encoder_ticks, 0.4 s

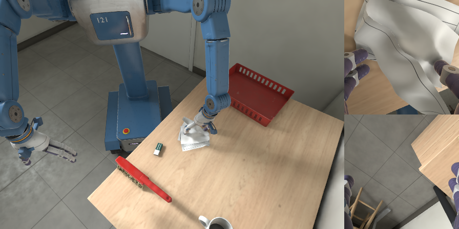R joints 123 0 64 0 -57 -90, 670 -225 199, 2 0 -100, 0 100 0, 126, tips 0 -75 146, 12 74 147, -12 74 147. L joints 115 22 85 3 -39 84, 518 313 32, -14 -24 -96, 28 -94 19, 88, tips 0 53 145, 12 -52 147, -12 -52 147. Torso joints 590. Camera 997 153 799, -60 6 -80, 13 99 -2
3448,2048,2775,2048,1403,1023,126,0,-75,146,12,74,147,-12,74,147,3355,2302,3016,2077,1600,3004,88,0,53,145,12,-52,147,-12,-52,147,590

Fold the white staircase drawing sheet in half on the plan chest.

3447,2048,2774,2049,1402,1023,126,0,-75,146,12,74,147,-12,74,147,3382,2272,3121,2185,1683,3105,87,0,53,145,12,-50,147,-12,-52,147,590
